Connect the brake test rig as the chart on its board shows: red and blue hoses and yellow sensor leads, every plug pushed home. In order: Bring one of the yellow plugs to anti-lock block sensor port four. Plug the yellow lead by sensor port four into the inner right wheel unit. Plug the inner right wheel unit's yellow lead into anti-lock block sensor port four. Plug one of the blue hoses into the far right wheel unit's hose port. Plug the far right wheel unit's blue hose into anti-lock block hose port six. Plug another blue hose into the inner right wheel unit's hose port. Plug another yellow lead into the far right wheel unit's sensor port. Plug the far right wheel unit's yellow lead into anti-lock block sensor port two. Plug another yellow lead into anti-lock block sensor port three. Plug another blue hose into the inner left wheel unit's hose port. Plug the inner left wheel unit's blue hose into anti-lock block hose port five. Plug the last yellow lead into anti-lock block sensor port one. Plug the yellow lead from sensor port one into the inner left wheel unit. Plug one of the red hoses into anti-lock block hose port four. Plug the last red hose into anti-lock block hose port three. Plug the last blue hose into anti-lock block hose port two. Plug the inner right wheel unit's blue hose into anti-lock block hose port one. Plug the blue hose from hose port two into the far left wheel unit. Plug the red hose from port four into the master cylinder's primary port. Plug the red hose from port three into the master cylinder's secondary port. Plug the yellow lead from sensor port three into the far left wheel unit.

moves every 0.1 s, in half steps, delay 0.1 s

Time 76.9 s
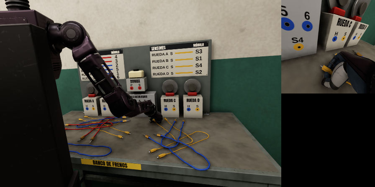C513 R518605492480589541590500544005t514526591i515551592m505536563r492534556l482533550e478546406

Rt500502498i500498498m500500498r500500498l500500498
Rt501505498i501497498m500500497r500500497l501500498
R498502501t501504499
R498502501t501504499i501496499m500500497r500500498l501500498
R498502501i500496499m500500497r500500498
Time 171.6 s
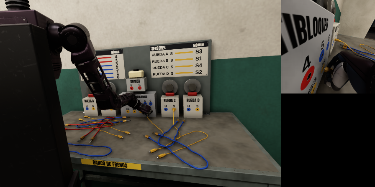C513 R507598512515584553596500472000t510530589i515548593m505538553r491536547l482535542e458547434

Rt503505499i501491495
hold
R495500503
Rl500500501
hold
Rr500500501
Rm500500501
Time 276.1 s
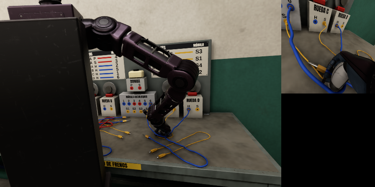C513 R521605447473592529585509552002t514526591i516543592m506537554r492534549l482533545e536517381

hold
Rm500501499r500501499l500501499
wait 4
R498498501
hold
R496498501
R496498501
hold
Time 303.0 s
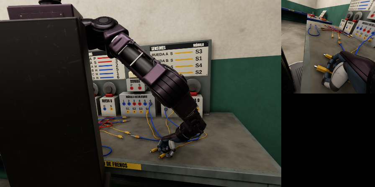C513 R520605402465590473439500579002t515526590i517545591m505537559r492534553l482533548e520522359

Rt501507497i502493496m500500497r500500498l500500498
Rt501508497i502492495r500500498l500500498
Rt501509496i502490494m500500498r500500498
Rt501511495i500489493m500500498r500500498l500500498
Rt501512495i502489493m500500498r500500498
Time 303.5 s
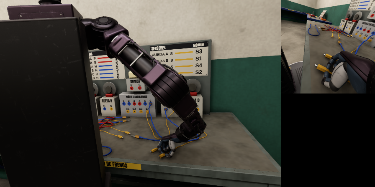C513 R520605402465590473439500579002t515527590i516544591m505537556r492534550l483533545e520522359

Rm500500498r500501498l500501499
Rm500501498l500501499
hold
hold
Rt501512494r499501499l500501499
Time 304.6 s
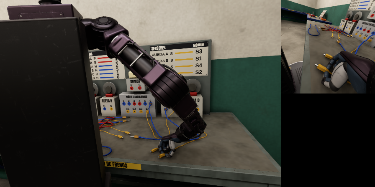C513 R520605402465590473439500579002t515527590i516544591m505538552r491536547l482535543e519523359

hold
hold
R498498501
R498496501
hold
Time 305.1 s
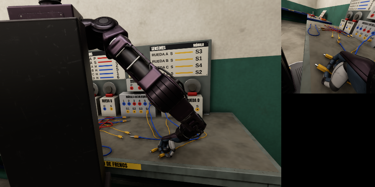C513 R520605402465590473439500579002t515527590i516544591m505538552r491536547l482535543e516525358

R496494501
R497494503
R497492503
R499490502
R506490498500504500500
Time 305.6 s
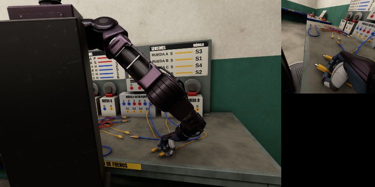C513 R520604402465590473439500579002t515527590i516544591m505538552r491536547l482535543e516525358

R515490496500510500500
R527490493500522500500
R539486490500530500500
R546484488499534498500
R546484488499536498500
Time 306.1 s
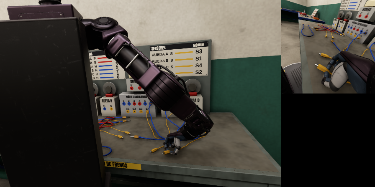C513 R527601400461590479452500588002t515527590i516544591m505538552r491536547l482535543e516523356

R546486488498538501500
R545488488498536501500
R545490490500536500500
R544492493499536498500
R545494497499536498500
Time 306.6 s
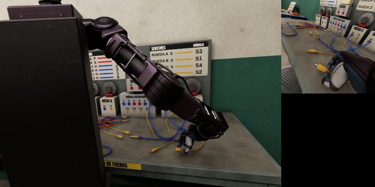C513 R539598397456589492483500598002t515527590i516544591m505538552r491536547l482535543e515522353

R546494502500536500500
R548494508500536500500
R548494510499536498500
R549496512499536498500
R545496515499536498500
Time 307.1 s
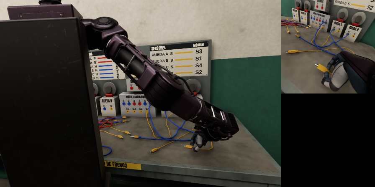C513 R551597398456589506514501599002t515527590i516544591m505538552r491536547l482535543e515522354

R544496517500536500500
R542494518500536500500
R542494520499536498500
R545496523499538498500
R546496527499536498500
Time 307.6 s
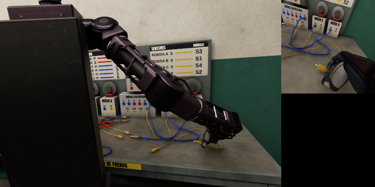C513 R563596402460590519545501590002t515527590i516544591m505538552r491536547l482535543e516524356

R547496531499536498500
R548494535499536498500
R546494540500536500500
R538494544500536500500
R533494547499538498500
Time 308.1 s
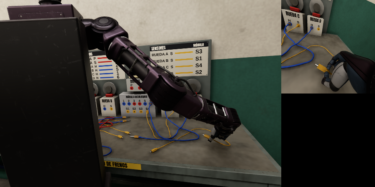C513 R576595410467589531570501571002t515527590i516544591m505538552r491536547l482535543e518525360

R530494550499538498500e517488508
R526494553499536498500
R525494556499534498500
R521494557500534500500
R517494558500530500500e541472529
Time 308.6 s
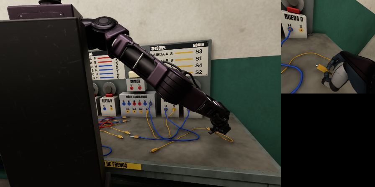C513 R584594423479590539589501546001t515527590i516543591m505538552r491536547l482535543e523521363

R513494559502528499500e515506533
R514496560502528499500e485546537
R517496564500532500500e469568549
R518498570498534499500e466574569
R512496577498534499500e467566581
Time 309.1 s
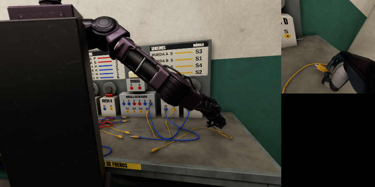C513 R588593438489589543598501522001t515527590i517543591m505538552r491536547l482535543e525525371

R502496580499532498500
R493498584500528500500
R486498588500526500500
R485500591498526499500
R486498590499526498500
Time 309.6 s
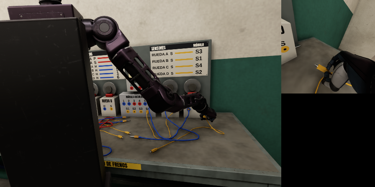C513 R588593459501590545600501496001t515527590i517543591m505538552r491536547l482535543e517539392

R488500590499518498500
R490500589
R496498578
R496498557500498500500
R496498534
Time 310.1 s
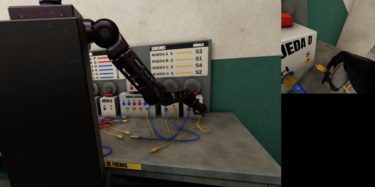C513 R587593481506590544599500486001t515527590i517543591m505538552r491536547l482535543e514539416

hold
hold
hold
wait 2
R497500497
hold
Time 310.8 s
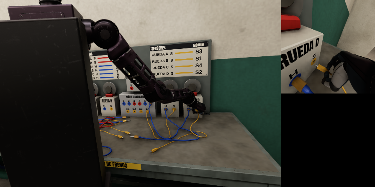C513 R587593484505590544599500487001t515527590i517543591m505538552r491536547l482535543e515538421

R497498497t503512494i502490494
hold
hold
hold
R498498501498500501500
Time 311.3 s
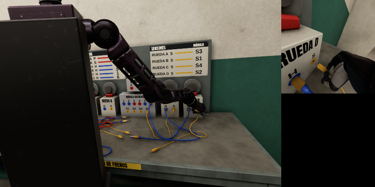C513 R586593483505590544599500487001t516527590i516543591m505538552r491536547l482535543e515538420

R498498501496502501500
R500498500494504500500
R500496500494506500500
R501496502492506502500
R501496502492508502500
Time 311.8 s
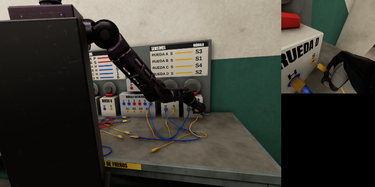C513 R587593483506591541599500485001t516527590i516543591m505538552r491536547l482535543e515537422

R501496502492508500500
R501496502492506500500
R501496502492506502500
R500496500492506502500
R498496501492506500500
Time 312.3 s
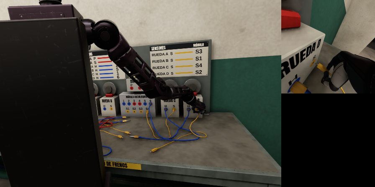C513 R587593484507594534598500479001t516527590i516543591m505538552r491536547l482535543e515534427

hold
R498498501498502501500
R499498498
hold
hold
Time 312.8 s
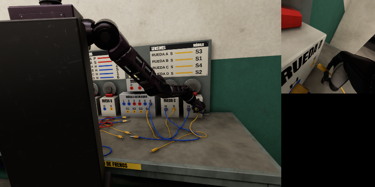C513 R588592484507595530597500476001t516527590i516543591m505538552r491536547l482535543e516533430

Rt500511494
R496498499
R494498502
R492498502
R493498504
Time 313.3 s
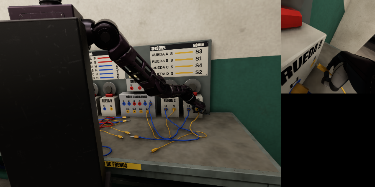C513 R587592484507595530597500476001t516527590i516543591m505538552r491536547l482535543e516533430

hold
R497498503
R499498502
hold
R501498502
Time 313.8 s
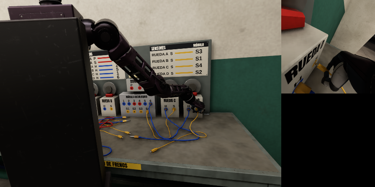C513 R587592485507595530597500476001t516527590i516543591m505538552r491536547l482535543e516533430

hold
R499498502
hold
R498498501
R499498502
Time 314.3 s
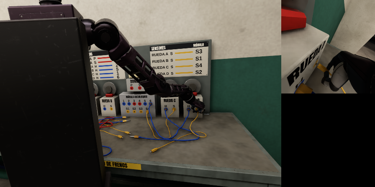C513 R587592486507595530597500476001t516527590i516543591m505538552r491536547l482535543e516532431

hold
R499498504
hold
R497496505
R496498499
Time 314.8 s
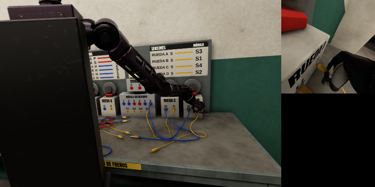C513 R588593486507595530597500476001t515527590i516543591m505538552r491536547l482535543e516531432

hold
R498500499
hold
hold
hold
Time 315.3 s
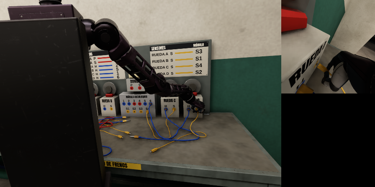C513 R587593486507595530597500476001t515527590i516543591m505538552r491536547l482535543e516531432

R498496501502500499500
R498494501504500499500
R498494501506500498500
R500496500506500498500
hold
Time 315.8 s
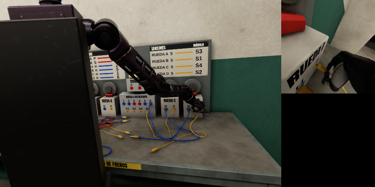C513 R588592486508594533597500476001t515527590i516543591m505538552r491536547l482535543e516532431

R498496501
hold
hold
hold
R497498503t502513493i503488491
R498498507
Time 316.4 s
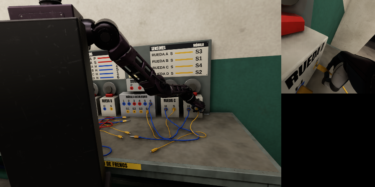C513 R588592486508594534597500476001t514527590i516543591m505538552r491536547l482535543e516532430

Rt502516493i503485490
R499498504
hold
hold
hold
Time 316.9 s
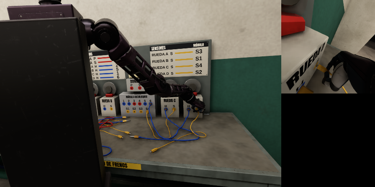C513 R588592486508594534597500476001t514528591i516544592m505538552r491536547l482535543e516532431

R500498506
R500498508
hold
hold
hold
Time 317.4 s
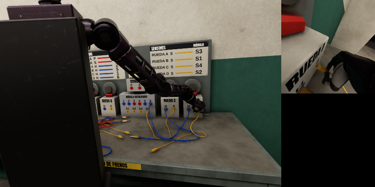C513 R588592487508594534597500476001t514528591i516544592m505538552r491536547l482535543e516531432

hold
hold
R497498511
R497498513
R498496515
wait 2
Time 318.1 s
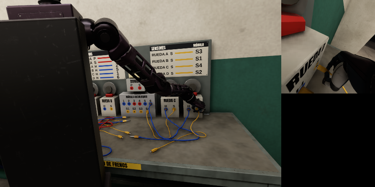C513 R588592487508594533597500476001t514528591i516544592m505538552r491536547l482535543e516530433

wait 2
R498496515t504515492
R498496517
hold
R498496517t503516491
hold
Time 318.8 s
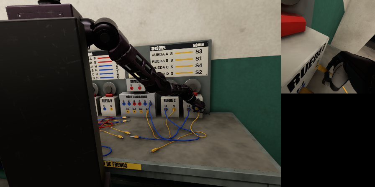C513 R588592487508594533597500476001t514528591i516544592m505538552r491536547l482535543e517530434

hold
hold
R497496521
R498496523
R498496523
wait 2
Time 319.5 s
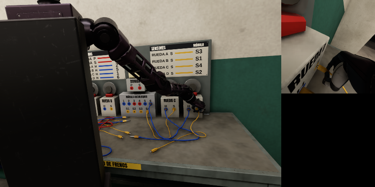C513 R588592487508594533597501475001t513528591i516544592m505538552r491536547l482535543e517529435

hold
hold
R498496525
hold
R496494526
hold
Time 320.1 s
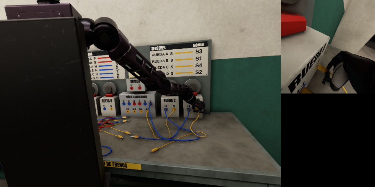C513 R588592487508594533597500475001t513528591i516544592m505538552r491536547l482535543e517528435

hold
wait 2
R499494527
R499494529
hold
hold
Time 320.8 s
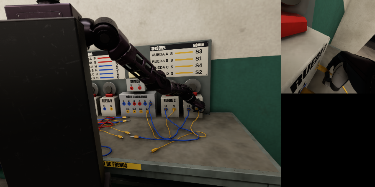C513 R588592488508594533597500476000t513528591i516544592m505538552r491536547l482535543e517528436

hold
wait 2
R496494526
R497494528
hold
hold
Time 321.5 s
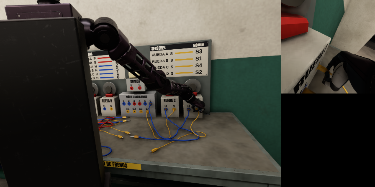C513 R588592488508594533597500475000t513528591i516544592m505538552r491536547l482535543e517527436

hold
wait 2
R497494521
R495494514
R496496507
R494496502
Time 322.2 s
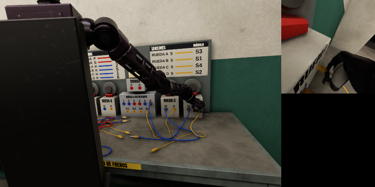C513 R588592488508594533597500475000t514528591i516544592m505538552r491536547l482535543e517529435

R493496498
R493498496
R492498494
hold
R494498493
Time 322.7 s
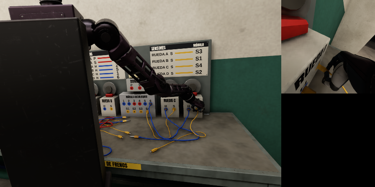C513 R588591488508594534597500476000t515528591i516544593m505538552r491536547l482535543e516532431

hold
hold
hold
hold
R497500495t500508496i501492495
R497500497t499500500i500499500
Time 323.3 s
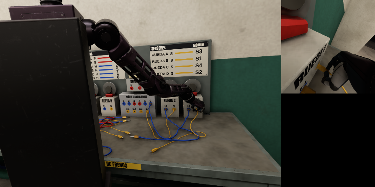C513 R587591487508594534597500476001t516528591i516544593m505538552r491536547l482535543e515532431

Rt500498500i499502500
Rt499496500i497504500
Rt499491499i498512498m500499502r500500501l500500501
Rt499490501i498515498m500499505r501498503l500498504
Rt499497500i498509499r500499505l500499503
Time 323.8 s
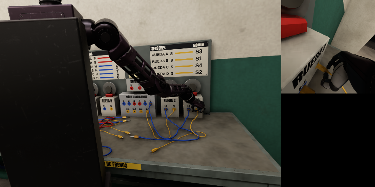C513 R587591487508594534597500476011t515522591i516552593m505537553r491535548l482535543e516532431

Rm500500505r500499503l501499505
Rt500503499i500499500m500500505
Rr500500502l501499503
Rm500500503l500499502
R498496499i500499500l500500501
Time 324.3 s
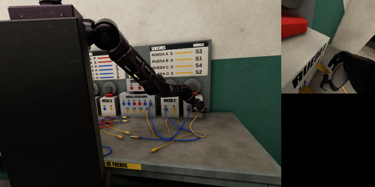C513 R587591487508594534597500476014t514521590i514558592m505537561r491534552l482533549e516532431

Rr500500502l500500501
hold
Rr500500502
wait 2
R496480493
R494462485502498499500
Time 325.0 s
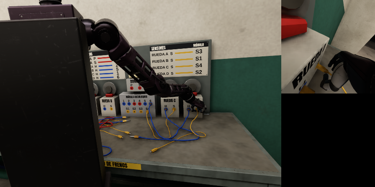C513 R587591487508594534597500476013t515521590i514557592m505537562r491534555l482533550e516532431

R488454468504492499500
R479456452506484498500
R469464436508478500500
R460472426510474499500
R453482423512470499500
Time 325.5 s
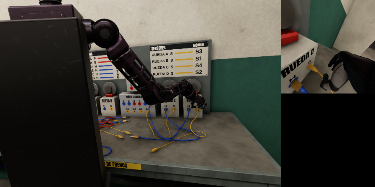C513 R584582478505592538599500485013t515521590i514557592m505537562r491534555l482533550e513540414

R450488428510468499500
R452494434506468500500
R457498439504466501500e500486397
R461502444502464501500
R460504449502462501500
